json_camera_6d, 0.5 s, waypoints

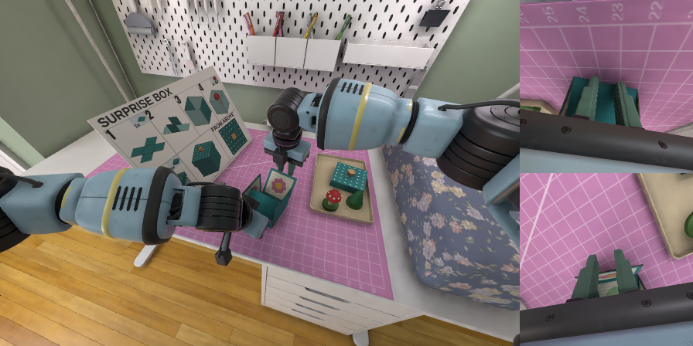R 77 -6 559, 9 60 79, 84 39 -39, 22. L -11 126 502, 27 32 91, -83 -39 39, 22. Base. Camera 466, 0 -70 -71
{"right": {"position": [0.077, -0.006, 0.559], "rotation": [0.541, -0.697, 0.471, 0.837, 0.388, -0.386], "gripper": 0.022}, "left": {"position": [-0.011, 0.126, 0.502], "rotation": [-0.477, 0.865, -0.158, -0.835, -0.389, 0.389], "gripper": 0.022}, "base": [0.000, 0.000, 0.000]}

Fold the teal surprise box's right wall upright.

{"right": {"position": [0.049, 0.023, 0.528], "rotation": [0.515, -0.800, 0.307, 0.837, 0.391, -0.384], "gripper": 0.022}, "left": {"position": [-0.013, 0.129, 0.500], "rotation": [-0.477, 0.865, -0.158, -0.835, -0.389, 0.389], "gripper": 0.022}, "base": [0.000, 0.000, 0.000]}
